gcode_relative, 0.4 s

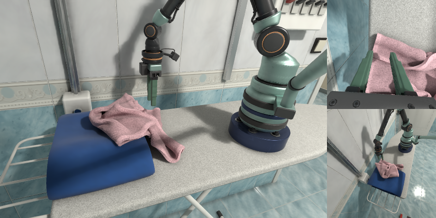R 363 56 944, -1 0 -100, -70 71 0, 35. Camera 69 610 1244, 36 -81 -47, -90 -43 5

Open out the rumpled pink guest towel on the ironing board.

G91 G1 X14.0 Y-3.5 Z-28.1 A0.0 B0.1 C-9.3 S35.3
